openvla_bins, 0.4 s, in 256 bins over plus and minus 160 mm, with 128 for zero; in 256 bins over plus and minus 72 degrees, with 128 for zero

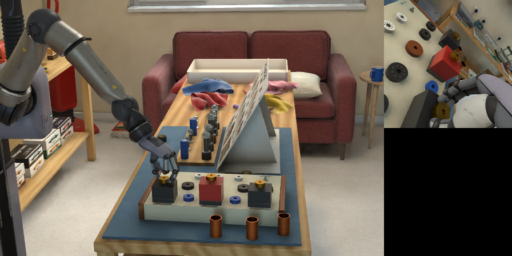R -71 125 1552, 4 95 30, 89 11 -45, 22, tips 12 22 105, 20 55 105, 6 57 105, -9 34 55. Base. Camera 718, -3 -95 -31

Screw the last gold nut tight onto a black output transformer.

129 128 127 129 162 139 9 131 152 117 126 117 124 127 119 123 128 128 126 128 128 128
